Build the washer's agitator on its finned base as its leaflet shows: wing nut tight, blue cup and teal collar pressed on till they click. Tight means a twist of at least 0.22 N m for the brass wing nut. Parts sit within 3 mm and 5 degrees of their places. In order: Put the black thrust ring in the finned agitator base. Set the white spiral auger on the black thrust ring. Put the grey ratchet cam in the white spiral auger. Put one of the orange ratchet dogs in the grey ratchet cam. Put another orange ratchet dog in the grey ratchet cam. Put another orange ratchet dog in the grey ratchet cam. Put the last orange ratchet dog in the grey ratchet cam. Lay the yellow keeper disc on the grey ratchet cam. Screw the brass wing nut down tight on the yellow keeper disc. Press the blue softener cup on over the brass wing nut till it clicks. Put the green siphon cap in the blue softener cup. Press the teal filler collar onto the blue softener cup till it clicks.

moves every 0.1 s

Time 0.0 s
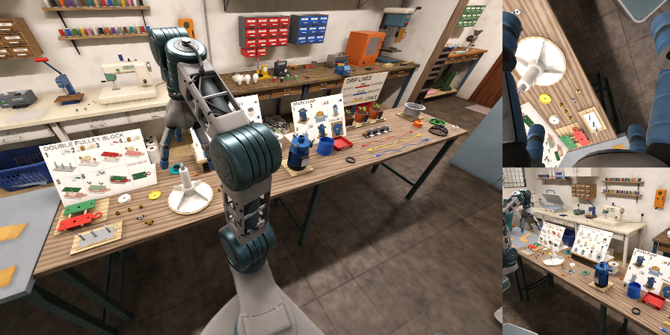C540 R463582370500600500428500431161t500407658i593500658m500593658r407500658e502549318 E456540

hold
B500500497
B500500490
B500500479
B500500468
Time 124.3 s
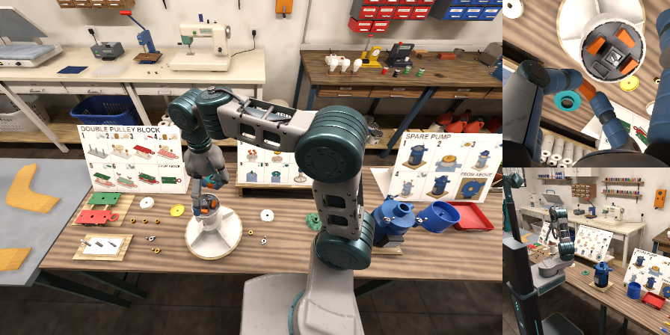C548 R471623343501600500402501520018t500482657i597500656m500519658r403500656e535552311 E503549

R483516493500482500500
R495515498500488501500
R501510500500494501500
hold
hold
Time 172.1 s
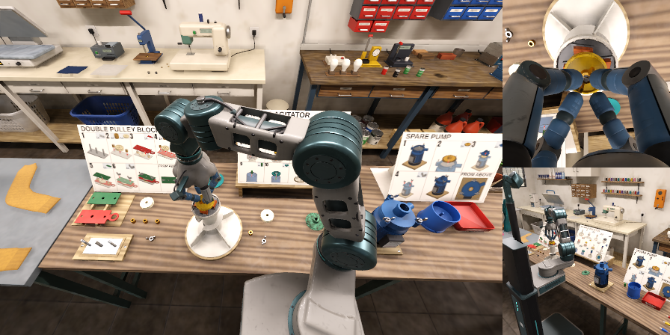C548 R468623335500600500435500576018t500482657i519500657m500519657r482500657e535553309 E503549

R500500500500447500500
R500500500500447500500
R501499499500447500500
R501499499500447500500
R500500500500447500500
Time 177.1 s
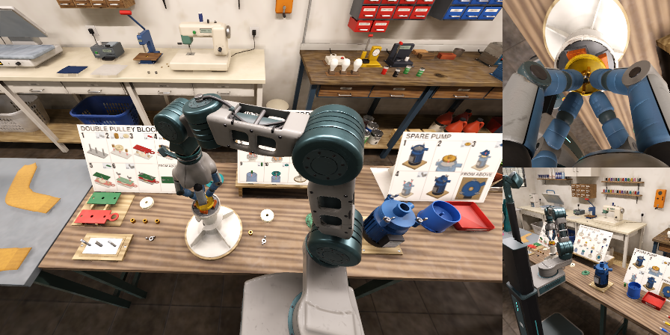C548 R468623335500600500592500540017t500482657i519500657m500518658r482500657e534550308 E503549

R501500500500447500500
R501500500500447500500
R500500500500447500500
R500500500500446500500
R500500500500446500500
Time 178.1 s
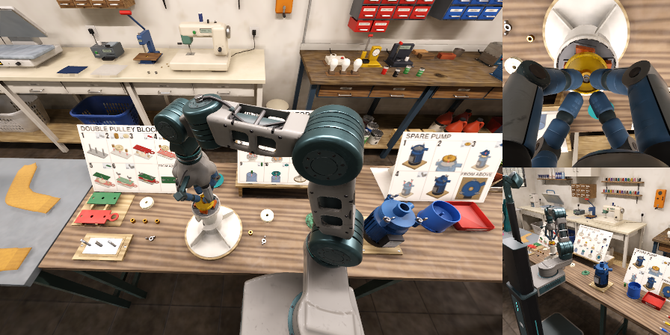C548 R468623335500600500428500570018t500482657i519500657m500518658r482500657e534550308 E503549

R500500500500447500500
R500500500500447500500
R500499500500446500500
R500499499500446500500
R500500499500447500500
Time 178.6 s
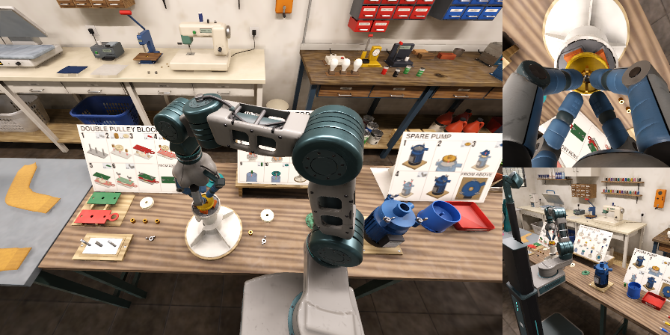C548 R468623335500600500402500479018t500482657i519500657m500518658r482500657e534550308 E503549

R500500500500447500500
R500500500501447500500
R500500500501447500500e502503499
R500499499500447500500
R501500500500447500500
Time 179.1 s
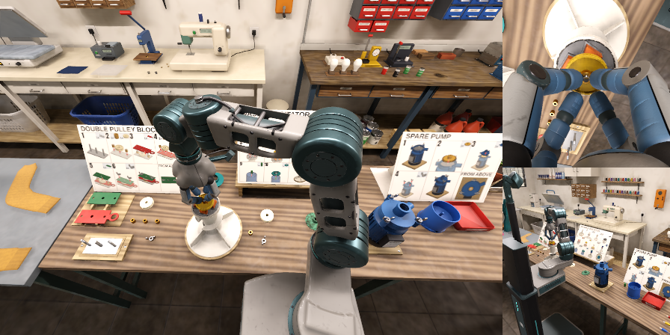C548 R468623335500600500463500407018t500481657i519500657m500518658r482500657e534551308 E503549

R500501501500449500500
R500506500500463500500
R500510500500479500500
R501512500500491500500
R501510501
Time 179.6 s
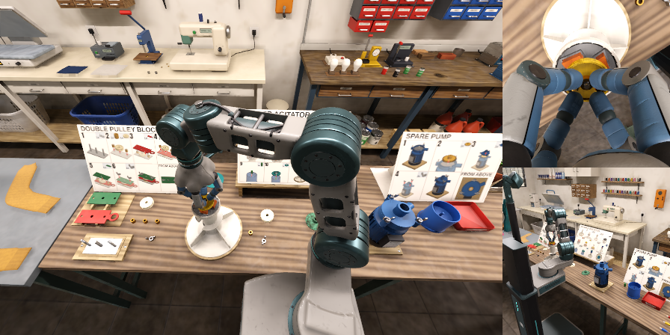C548 R468627335500600500510500400018t500481657i519500657m500518658r482500657e534551309 E503549

R501506500
hold
hold
Rt500504500i496500500m500494499r504500500
hold
Ri496500500m500494499
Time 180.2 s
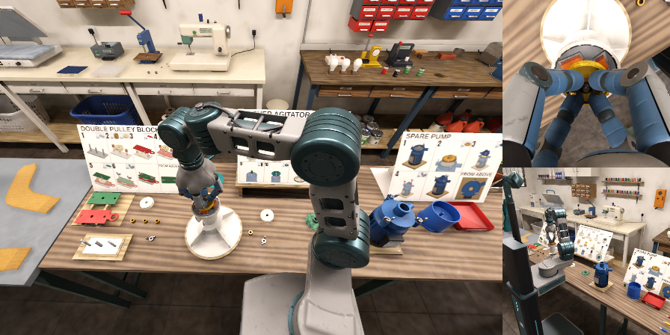C548 R468628335500600500509500400013t500484657i516500657m500516658r484500657e534551309 E503549

Rt500504500i496500500m500500499r499500500
Rt500504500i496500500
Rt500504500i495500500
R500500500500502500500t500504498i494500497m500492497r507500497
R500500500500518500500t500514491i478500486m500475486r524500486
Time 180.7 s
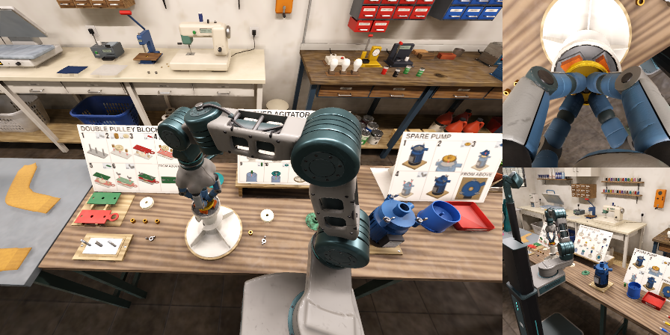C548 R468628335500600500508500400009t500488657i512500658m500516657r483500657e534551309 E503549

R500500500500536500500t500523484i466500473m500462473r537500474
R500500500500545500500t500524483i462500468m500461469r539500469
R500500500500547500500t500521485r538500470
R500500500500547500500i468500474
R500500500500543500500i467500472m500466472
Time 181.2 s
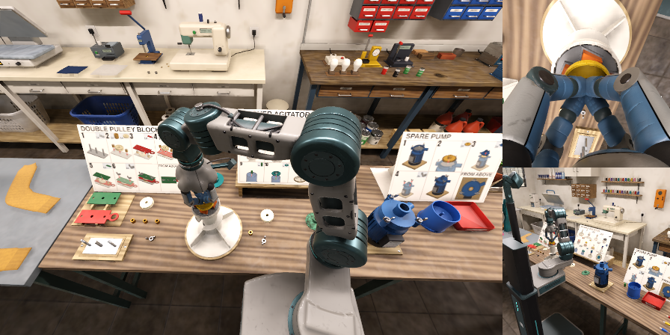C548 R468628335500600500437500422000t500492654i508500655m500509655r487500656e534551309 E503549

R500500500500527500500
R500500500501511500500
R500500500501502500500
hold
hold
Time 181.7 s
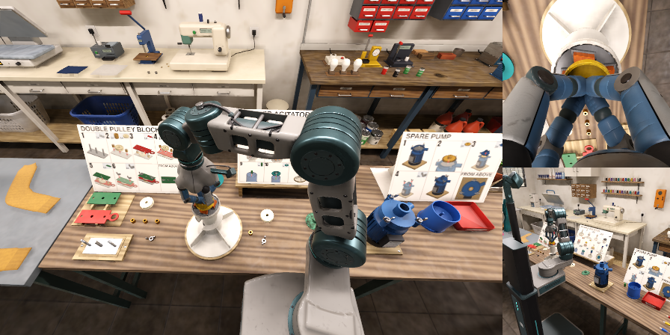C548 R468628335500600499420499440000t500491655i508500655m500509655r487500656e534551309 E503549

R500500500501522500500
R500500500501544500500e501502499
R500500500501553500500
R500500500501553500500
R499500501500553499500
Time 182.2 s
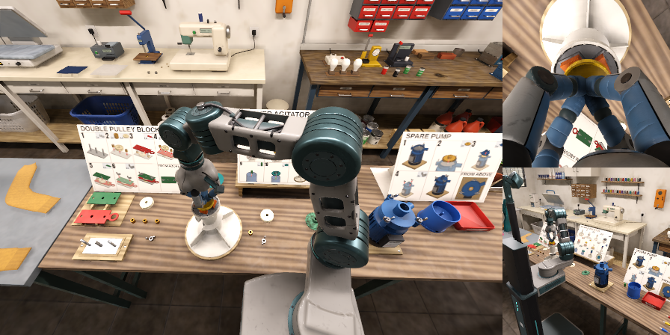C548 R468628334499600499400499505000t500491655i508500655m500509655r487500656e534551309 E503549

R499500501500554499500
R500500501501554499500
R500499501501550499500
R500499501500532499500t500522484i466500471
R500499501500513500500
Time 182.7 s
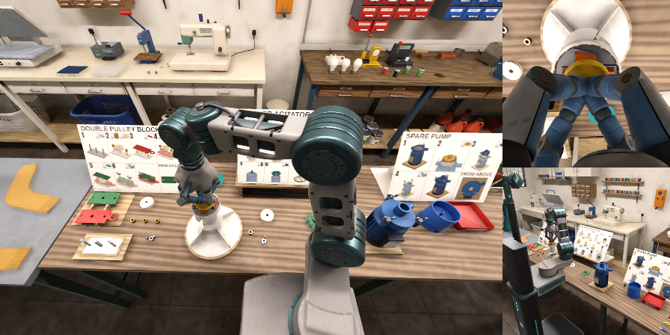C548 R468628334500600499438500578000t500492655i509500655m500509655r487500656e534550309 E503549

hold
hold
Rt500517489i473500480m500473480r529500480
Rt500506496i490500494m500490494r511500494
Rt500499500i501500500m500501500r499500500
Rt500497500i503500500m500503500r497500500
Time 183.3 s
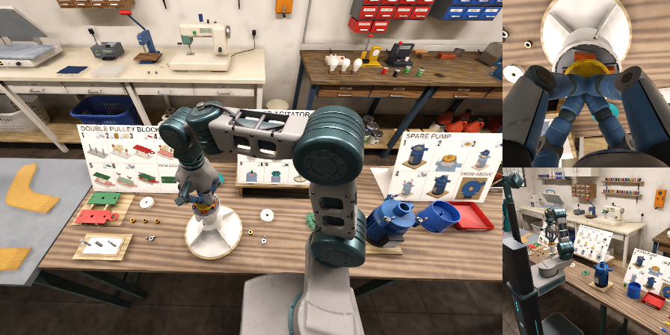C548 R468628334499600500440500580003t500489655i510500656m500511655r485500657e534550308 E503549

R499500502t500496500i505500500m500505500r495500500
Rt500486501i516500501m500516501r486500500
Rt500483502i520500502m500519502r484500500
Ri521500502m500514502r491500501
Rt500495501i509500501m500505501r498500501
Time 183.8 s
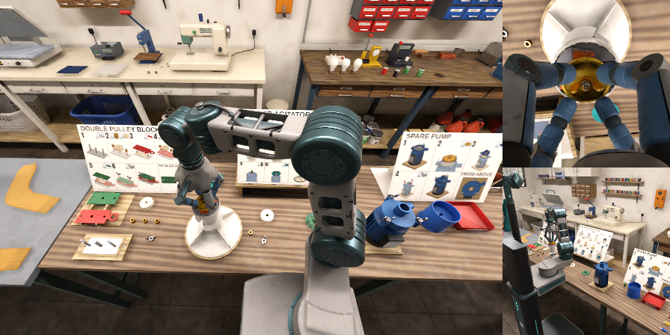C548 R468628335500600500440500580038t500471657i530500657m500529657r471500657e534550308 E503549

Rt500501500i500500501
Ri496500500m500499500
Rt500501500
Ri498500500
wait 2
R503483500500501500500t500498500i501500500m500501500r499500499
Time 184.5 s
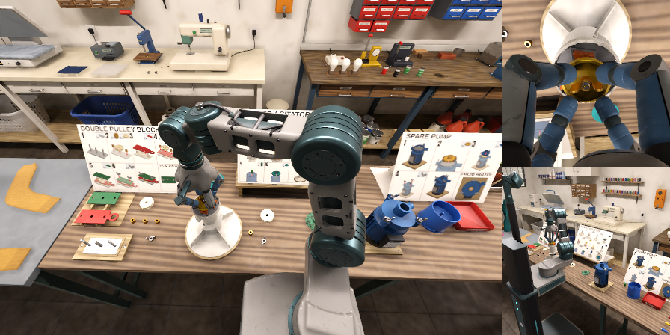C548 R468628335500600500440500580036t500473657i528500657m500528657r472500658e534550308 E503549

R511467500500502500500t500494500i506500500m500505500r495500500
R531470500500504500500
R552483501500505499500t500495500i506500500m500506500r494500500
R563493503500505499500t500495500i506500500m500506500r494500500
R565497503500506500500t500495500i506500500m500506500r494500500
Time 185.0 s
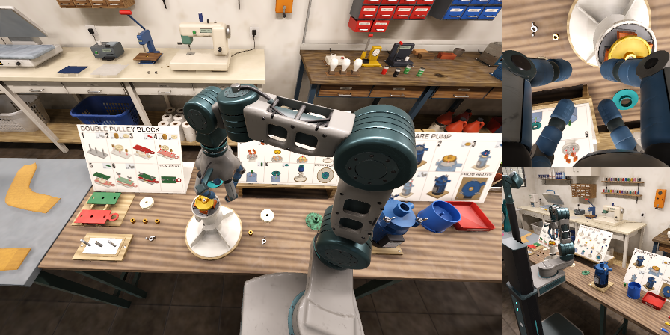C548 R487617335500600500446500584050t500465657i535500657m500534657r466500658e551547303 E503549

R565499503500506500500t500493500i507500500m500507500r493500500
R564499503499505499500r494500500
R564499503499505499500t500493500i507500500m500507500r492500500
R563499503500506499500t500495500m500506500
R563498503500506499500t500492500i508500500m500508500r492500500
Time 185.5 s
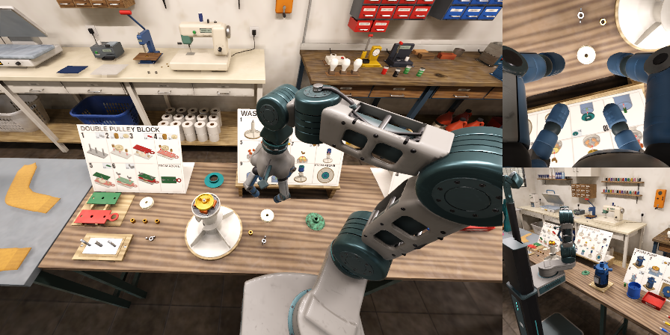C548 R521616337499600500455499589069t500456657i544500658m500544657r456500658e575546289 E503549

R563497503500506499500t500495500r495500500
R564498503499506499500t500492500i508500500m500508500r492500500
R566498502500506499500t500495500r495500500e516500471
R566499502500506499500t500492500i508500500m500508500r492500500e512499474
R565500502500505499500t500495500
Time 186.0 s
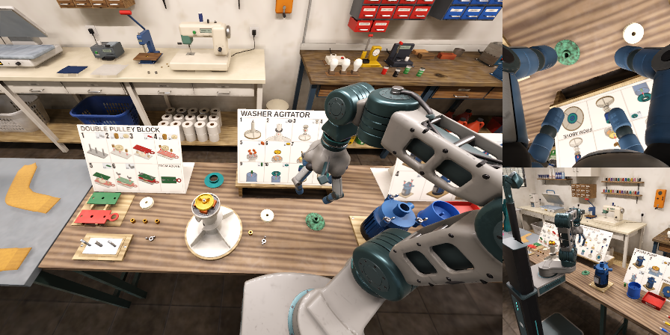C548 R555615338499600500464500593088t500446657i553500658m500553657r447500658e585547273 E503549

R563500505500505499500t500492500i508500500m500508500r491500500
R561499506500506499500t500495500r494500500
R563498505500506499500t500492500i509500500m500509500r491500500
R564499505500506499500t500495500i506500500m500506500r495500500
R565500505501506499500t500492500i508500500m500508500r492500500
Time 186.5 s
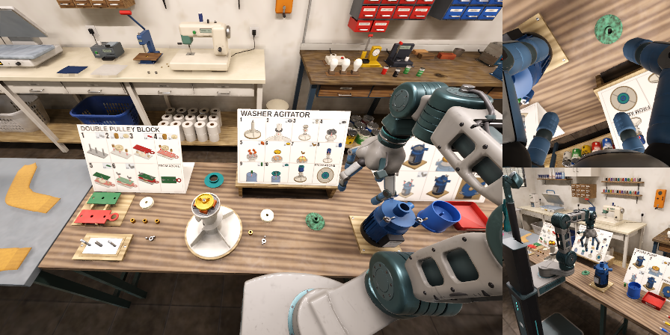C548 R589615341499600499474500596109t500436657i564500658m500564657r436500658e585546269 E503549

R565501505501506499500t500495500
R564503503500506499500
R562505503500506499500
R561509503500506498500
R562513503501506498500
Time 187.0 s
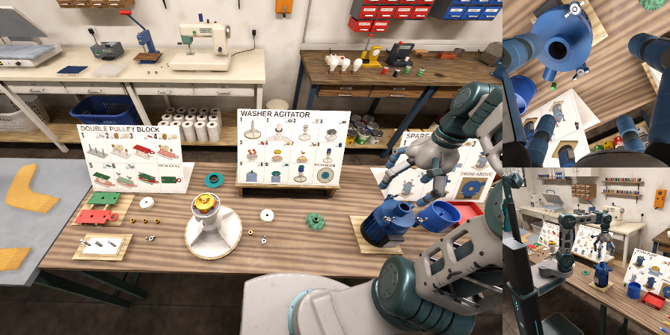C548 R622617342499600499484500599119t500431657i569500658m500569657r431500658e591547278 E503549

R561517503501506499500e528509520
R560520504500506499500e531512521
R560525505500506499500
R560528506501505498500
R560529505501505498500
